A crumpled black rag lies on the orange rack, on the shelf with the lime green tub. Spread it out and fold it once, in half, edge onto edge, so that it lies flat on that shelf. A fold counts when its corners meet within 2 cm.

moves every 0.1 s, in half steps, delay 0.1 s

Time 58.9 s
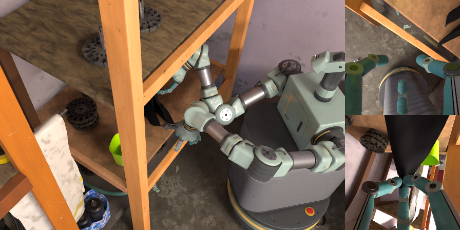C550 R489763509428562469528485405004t500491646i511504646m493507648e560776488 L517784456484597518451476584056t500536647i531482647m469482647e579729398

hold
hold
hold
R496498489496500500500
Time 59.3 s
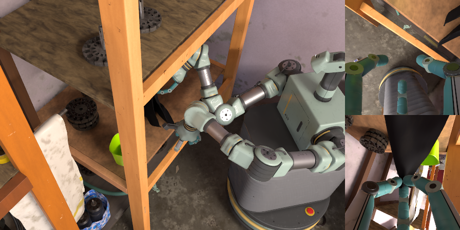C550 R489763509428562469528485405004t500491646i511504646m493507648e560776488 L517784456484597518451476584056t500536647i531482647m469482647e579729398

R483498474488498498500
R465498456481496497500
R452500444478496494500e488514529
R440504446477498490500e482510537
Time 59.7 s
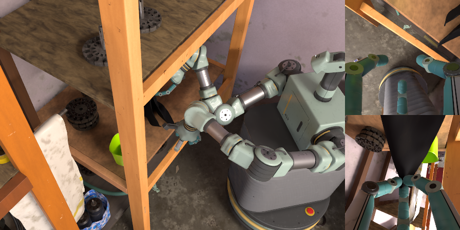C550 R486764506429561465529480406004t500491646i511504646m494507648e560777490 L517784456484597518451476584056t500536647i531482647m469482647e579729399

R434512459480500488500e479508545
R435522493487506490500e477500546
R440532528496510491500e480498542
R445540556505516490500
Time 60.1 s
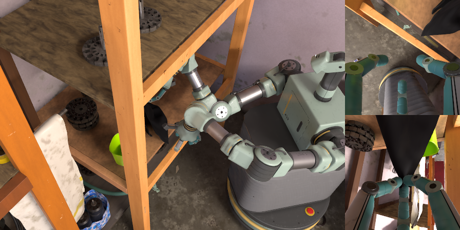C550 R475766498433562458527468409004t500491646i511504646m494507648e557778496 L517784456484597518451476584056t500536647i531482647m469482647e579729398

R448546570509518490500
R454550578511520489500
R457556581510518492500
R462560584510518492500
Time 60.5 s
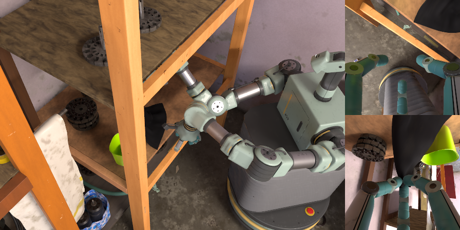C550 R466774509434567467517470406004t500491646i511504646m494507648e554777503 L517784456484597518451476584056t500536647i531482647m469482647e579729398

R464562583510518492500
R464562583509518490500
R466562582509518490500
R469566581507518491500
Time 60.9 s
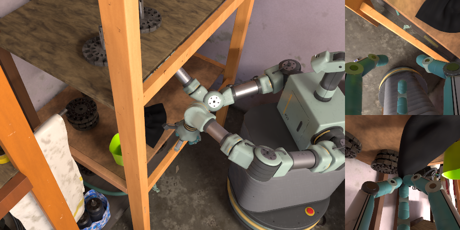C550 R459785523435572477505474404004t500491646i511503646m494507648e551778510 L517784456484597518451476584056t500536647i531482647m469482647e579729398

R473570579505518491500
R477574578503518492500
R478576575502518493500
R481578572502518493500
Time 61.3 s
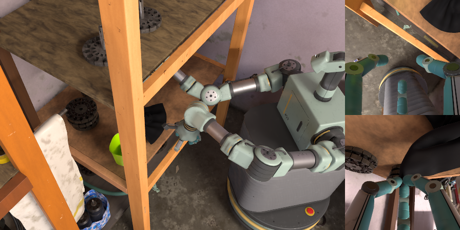C550 R453797537437577486494478403004t500491646i511503646m494507648e550779519 L517784456484597518451476584056t500536647i531482647m469482647e579729398

R481576572500518494500
R486574568498520494500
R489570560497518497500
R492560546496516500500
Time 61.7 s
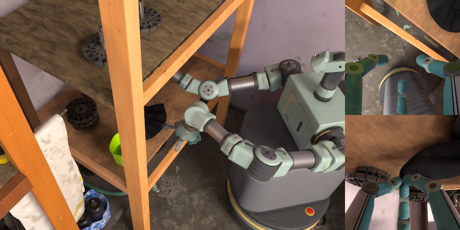C550 R450811550440579492483478404004t500490646i511503646m494507648e549780528 L517784456484597518451476584056t500536647i531482647m469482647e579729398

R496546534496512500500
R498524518498508501500
hold
R503500501
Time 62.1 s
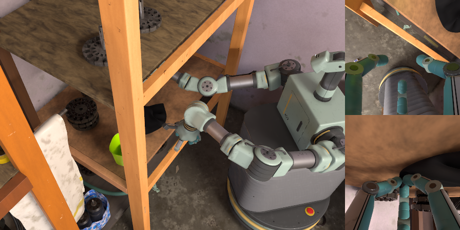C550 R448821557440580495475475406004t500490646i511503646m494507648e549781533 L517784456484597518451476584056t500536647i531482647m469482647e579729398

hold
hold
hold
hold
L494510513503496503500
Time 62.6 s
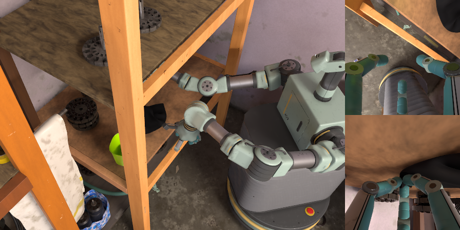C550 R448821557439579496475476406004t500490646i511503646m494507648e549781533 L517784456484597518451476584056t500536647i531482647m469482647e579729398

L482522531507490506500
L468544556511484511500
L456556573514478514500
L449566584517476515500
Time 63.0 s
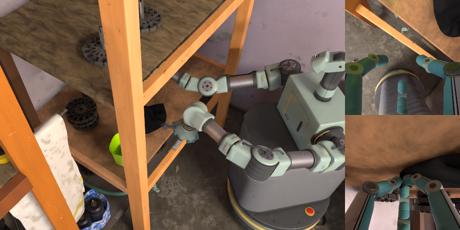C550 R448821557439579496475476406004t500490646i511503646m494507648e549781533 L514787460480596520448473581056t500536647i531482647m469482647e578732401

L446568588519474516500
L449568589519474516500
L449566589519476516500
L453556587519478516500
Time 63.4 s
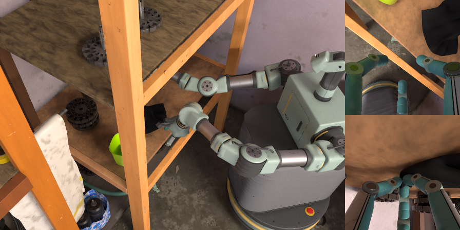C550 R448821557439580496475476406004t500490646i511503646m494507648e549781533 L505799475469592525440461570056t500536647i531482647m469482647e572743410

L455548589519480516500
L457538588519480516500
L458536590519482516500
L459532587517482517500
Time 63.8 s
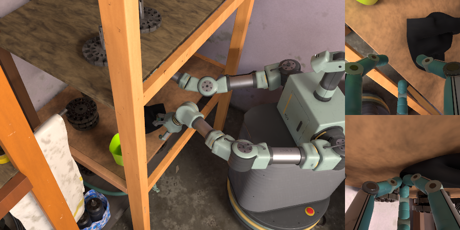C550 R448821557439579496475476406004t500490646i511503646m494507648e549781533 L496808491458586530436449557056t500536647i531482647m469482647e570753422

L460532584517484517500
L467526573515486516500
L475520557513490512500
L485510534
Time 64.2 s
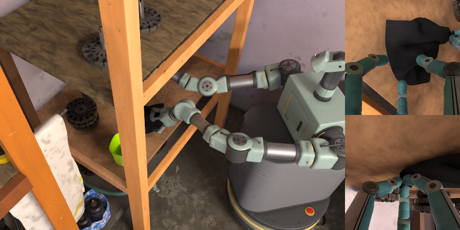C550 R448821557439579496475476406004t500490646i511503646m494507648e549781533 L489814505448579534436438545056t500536647i531482647m469482647e569761435

L495502515504496505500
hold
hold
hold
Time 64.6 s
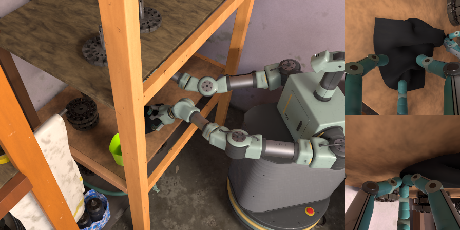C550 R448821557439579496475476406004t500490646i511503646m494507648e549781533 L486815510445576535436435541056t500536647i531482647m469482647e570764440

hold
hold
hold
L503496497
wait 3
L503506497
L503518497
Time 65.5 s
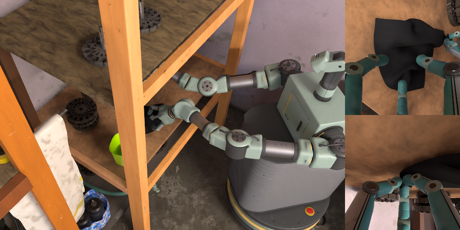C550 R448821557439579496475476406004t500490646i511503646m494507648e549781533 L486815510445575535437434541056t500536647i531482647m469482647e570764440

L504534499
L504542499
L504538500
R508496499499500498500 L506530500500498500500
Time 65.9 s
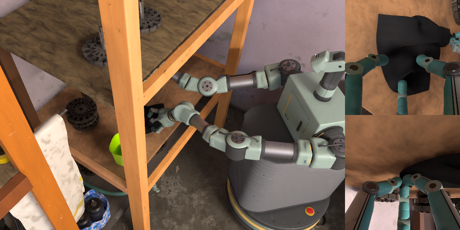C550 R448821557439579496475476406004t500490646i511503646m494507648e549781533 L486821510445576535436434541056t500536647i531482647m469482647e570767441

R514494503500500496500 L513518499499492496500
R523494504500498494500 L522510500498486494500
R529494508501498491500 L530504501497480493500
R533496508500498489500 L535502501496476491500
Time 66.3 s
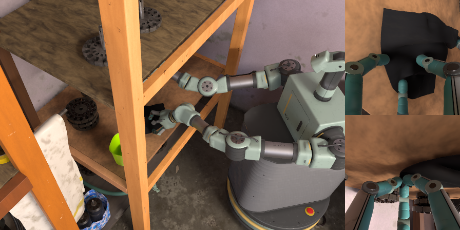C550 R450821557442581495475476406004t500490646i511503646m494507648e549781533 L488824510444577532433436538054t500536647i531484646m470484646e571769442

R534496510500498489500 L536500503496474491500m499497501
R536496509499496487500 L536500503496472489500i500496501m498496501
R536496509499496487500 L536500503496472489500i500495501
R536496509499496487500 L536500503496470489500m498496501
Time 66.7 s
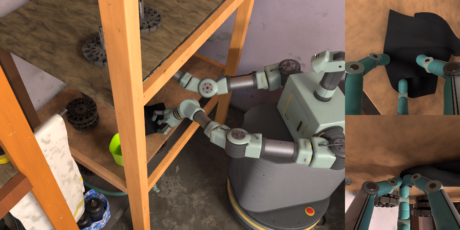C550 R455821559447585494475478406004t500490646i511503646m494507648e549783533 L493825510444580522425440529053t500536647i531485646m470484646e571766443

R532496509500498489500 L533496502496474491500i501494501m498495501
R527496509501498491500 L529492502497478493500m498495501
R519496505 L516484496499490496500i501494501m497495501
L503476490499502498500
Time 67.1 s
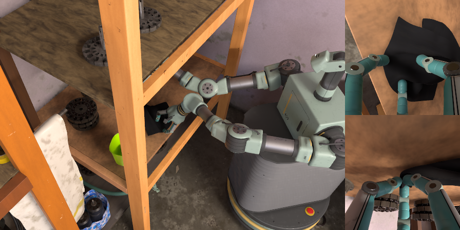C550 R460821561452588493475479405004t500490646i511503646m494507648e550784533 L498824510446583512419445519055t500536647i530482647m469482647e571763447

L486470480503518501500m498498500
L474468472503530503500i501501500m500501500
L466468464504538505500i500503499m501503499
L464470463505542507500m502503499
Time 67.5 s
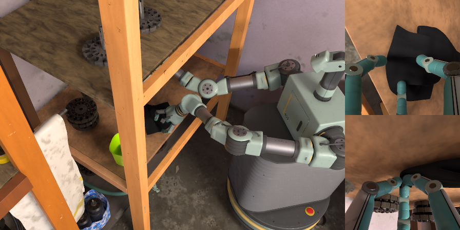C550 R461821561453588493475479405004t500490646i511503646m494507647e550784533 L495820507447583519422444527059t500536647i531479647m467479647e570761443

L468474468505536507500
L475478473505528507500i500501500m501501500
L485486484502516506500
L494490491501508504500
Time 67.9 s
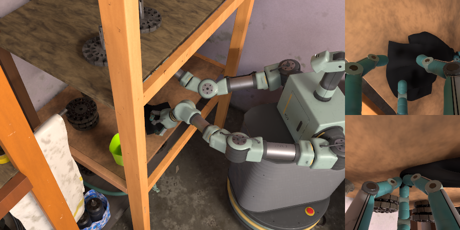C550 R461821561453588493475479405004t500490646i511503646m494507647e550784533 L489816502449581531430441540056t500536647i531482646m469482646e569762435

hold
L503496497
hold
hold
hold
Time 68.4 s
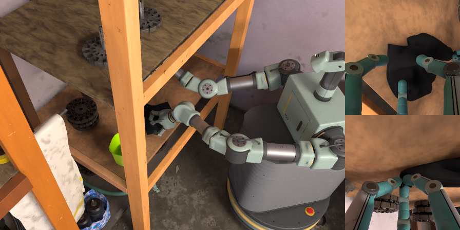C550 R461821561453588493475479405004t500490646i511503646m494507648e550784533 L489816502449580532432440542056t500536647i531482647m469482647e569762434

hold
hold
R503494497
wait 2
R504496499 L499504503501504502500t500499500i499501500m501500500
L494512507501506502500
L485526512501510504500
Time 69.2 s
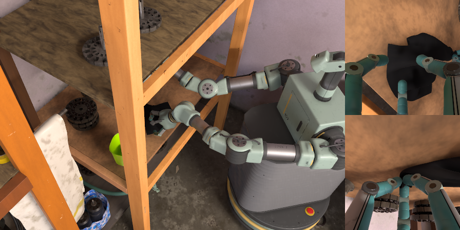C550 R461821561453588493475479405004t500490646i511503646m494507648e550784533 L489816502449580532432440542056t500536647i531482647m469482647e569762434

L478532515502514506500
L480536514502514506500
L485532512501512504500
L492522507
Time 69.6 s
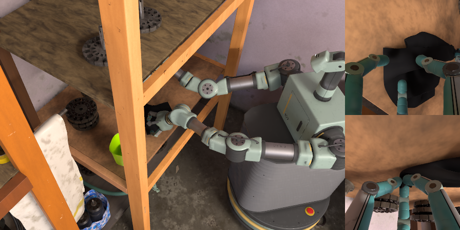C550 R461821561453588493475479405004t500490646i511503646m494507647e550784533 L485821505450578537436438546054t500535647i530483647m470482647e570767439

L498514501501502502500t500495500i496502500m503502500
L504506499m504503500
L505504496t500495500i496502500m504502500
L507504495t500495500i496502500m504502500
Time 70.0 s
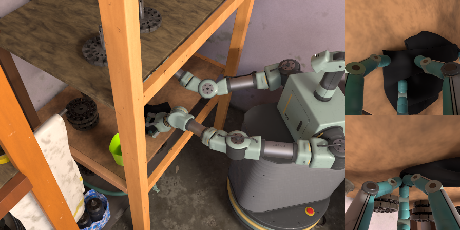C550 R461821561453588493475479405004t500490646i511503646m494507647e550784533 L484825506450578538438437548048t500531647i528485646m472484646e571770443

Lt500495500i496501500m504501500
L507502495t500495500i496501501m504501501
L507502495t500495500i496501501m504501501
Lt500495500i496501501m504501501
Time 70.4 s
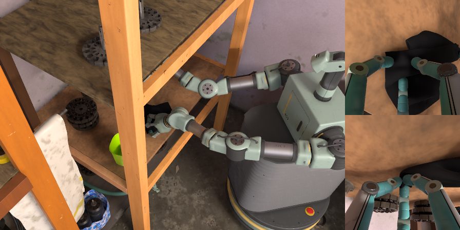C550 R461821561453588493475479405004t500490646i511503646m494507647e550784533 L484825505450578538439437547037t500525647i524488646m476488646e571770442

L507502497t500495500i495501500m505501500
L507504497t500495500i495501500m506501500
L509504494t500495500i495501500m506501500
Lt500495500i495501500m505501500
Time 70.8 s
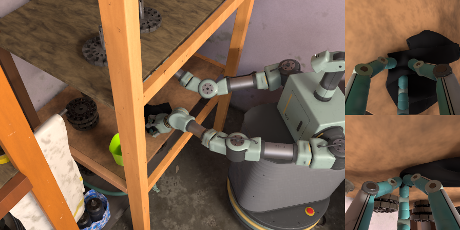C550 R461821561453588493475479405004t500490646i511503646m494507647e550784533 L484825505450578538439437547025t500519647i519491646m480491647e571771441

L507502495t500495500i495501500m505501500
L507502495t500495500i496501500m505501500
L507502495t500494499i496501500m505501500
L507502495t500494499i496501500m505501500
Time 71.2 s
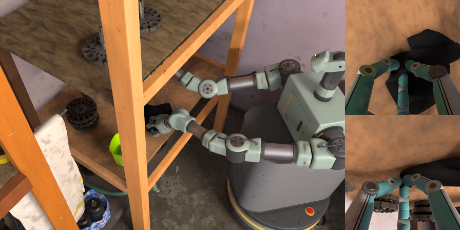C550 R461821561453588493475479405004t500490646i511503646m494507648e550784533 L485826505450578538439437547014t500514647i513494646m485493647e571771440

L507502495t500493499i496501500m505501500
L507504495i496501501m506501500
L508504493t500498499i496501500m506502499
Li495501500m507502499
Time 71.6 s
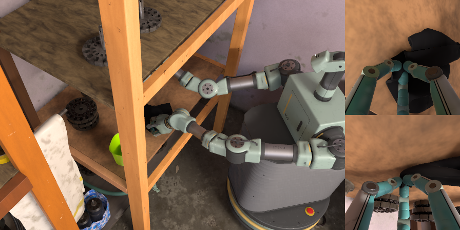C550 R461821561453588493475479405004t500490646i511503646m494507648e550784533 L485826505450577539439437547007t500510648i510496647m488495648e571771439

Li494502500m503499499
L505504496i494501500
L505500496i493502499
L505486496t500496498i495500498m506500498
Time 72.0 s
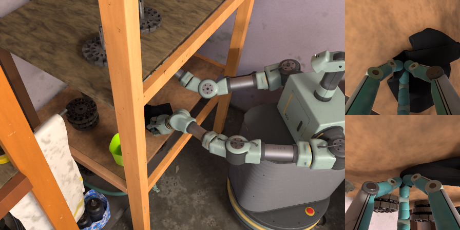C550 R461821561453588493475479405004t500490646i511503646m494507648e550784533 L486826504450577539439437547006t500512648i508498648m487497648e571771438

L506472498t500488494i486506491m517505492
L506470498t500480489i476511482m527511483
Lt500477486i470515475m533515476
Li471514476
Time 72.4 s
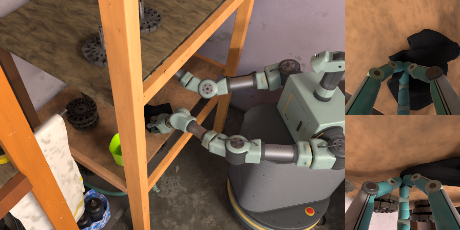C550 R461821561453588493475479405004t500490646i511503646m494507648e550784533 L486824504450578538438437547002t500508646i506499647m488496648e570769438

Li472514476
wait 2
L504490499
L504482499
L506472498
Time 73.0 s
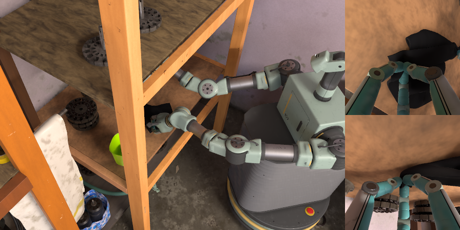C550 R461821561453588493475479405004t500490646i511503646m494507648e550784533 L486823504450578538438437547001t500508646i505499647m488496648e570768437

L508466499
L508466499
L506472500
L504482499
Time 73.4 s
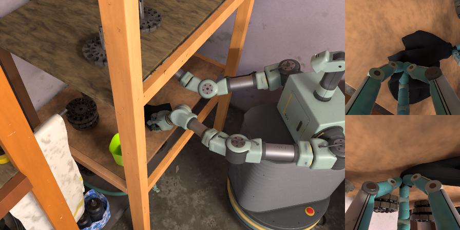C550 R461821561453588493475479405004t500490646i511503646m494507648e550784533 L486818504450578538438437547001t500508646i505499647m488496648e570766436

L504488499
hold
hold
hold
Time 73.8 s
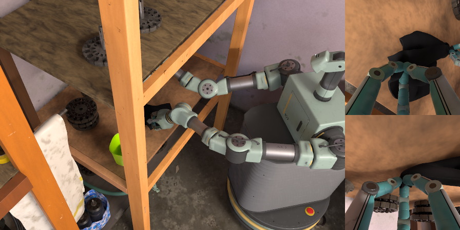C550 R461821561453588493475479405004t500490646i511503646m494507648e550784533 L486816504450578538438437547001t500508646i505499647m488496648e570764436

R505480502 L508484503502502499500
R508462503502502499500 L514470508504504499500
R511436506502504499500 L521448515507506495500
R514420508502506499500 L527436519509506494500
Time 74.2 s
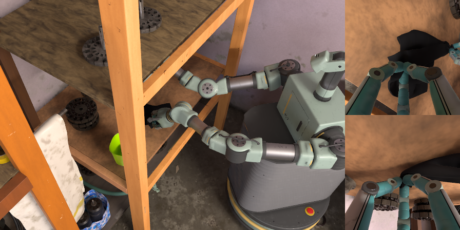C550 R461818561453588494474480405004t500490646i511503646m494507648e549783533 L487814505451578540439437547001t500508646i505499647m488496648e570763435

R514408508503506501500 L529426525510508494500
R514404509503506501500e493462505 L533422528512508493500
R516402513500506506500e492466507 L535420534515510494500
R519404521496506512500e495476509 L539416538517510495500
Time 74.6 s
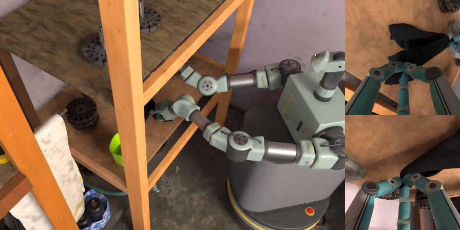C550 R463803563452588496471481406004t500490646i511503646m495507647e548778532 L492802510456577546438437546001t500508646i505499647m488496648e569758434

R520406529489504521500 L542414546522512496500
R522408534485502527500 L545410549526512496500
R524408538482500531500 L547410553529512497500
R524408540482500531500 L549408554532510498500
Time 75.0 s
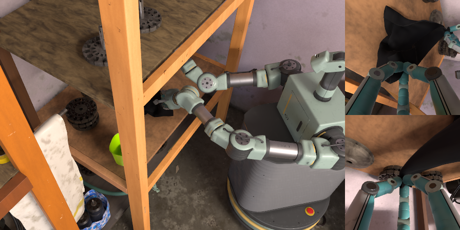C550 R465788568442581493472472408004t500491646i511503646m495507648e547775533 L499788518461571559439433542001t500508646i505499647m488496648e569753432

R524410540480500531500 L548410556531510496500
R526412544477498528500 L549412560530512495500
R532420554473496524500 L552420566528512493500
R538428564467494520500 L554428571524514490500
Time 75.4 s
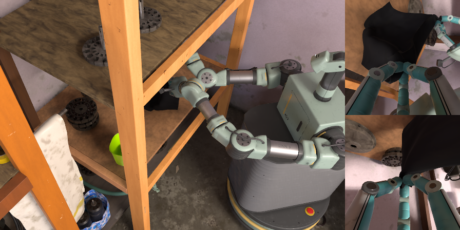C550 R469773574429568483479456413004t500491646i511503646m495507648e547771537 L507773528467561572440427533001t500508646i505499647m488496648e569751431

R545434570462490517500e507468594 L556434577523514487500
R545440570461490515500e512472596 L557440579520514486500
R543452567468492511500e516480590 L554452578518512484500
R538468558474496506500 L551468570514512486500
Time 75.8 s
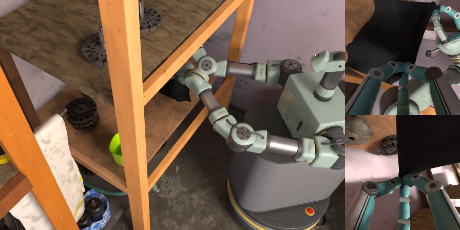C550 R475762586424556467488437423004t500491646i511503646m495508648e548766551 L516762542477553582437428529001t500508646i505499647m488496648e570750438

R529482547 L542482559510510487500
R521490532491500499500 L532492543507506491500
R513494516 L521496526504504494500
hold
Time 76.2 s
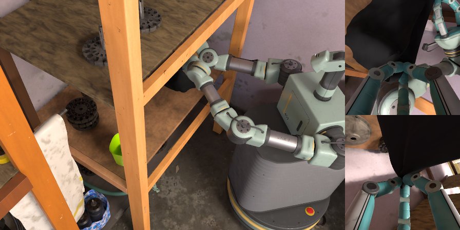C550 R479759594424552461489430429004t500491646i511503646m495508648e550764562 L522759552485550585433431529001t500508646i505499647m488495648e571749446

R504496500
L504498499500500500500
hold
hold
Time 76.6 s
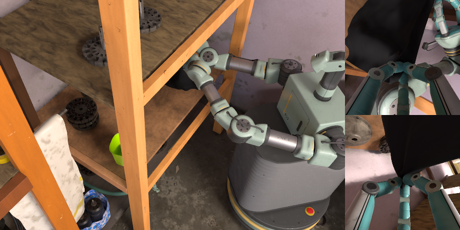C550 R480759594424552461489430429004t500491646i512503646m495508648e551764563 L523759553486550586433432529001t500508646i505499647m488495648e572750448

hold
hold
hold
hold
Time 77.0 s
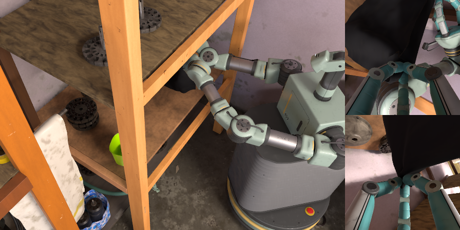C550 R480759594424552461489430429004t500491646i512503646m495508648e551764563 L523759553486550586433432529001t500508646i505499647m488495648e572750448

hold
hold
hold
hold
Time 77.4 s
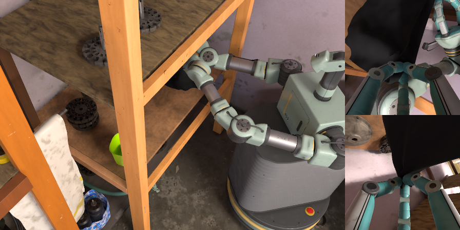C550 R480759594424552461489430429004t500491646i512503646m495508648e551764563 L523759553486550586433432529001t500508646i505499647m488495648e572750448

hold
hold
hold
hold
